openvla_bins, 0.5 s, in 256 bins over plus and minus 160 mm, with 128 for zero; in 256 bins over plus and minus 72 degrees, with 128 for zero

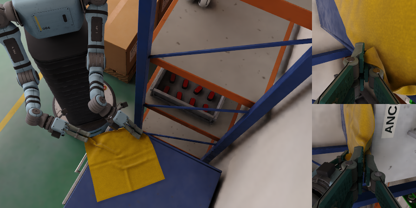R -316 147 1268, 89 40 21, -35 30 89, 2. L -83 134 1293, 71 58 41, -56 11 82, 0. Camera 2367, 8 -41 -91

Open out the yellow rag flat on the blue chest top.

129 127 128 128 127 128 0 129 111 114 131 121 130 32
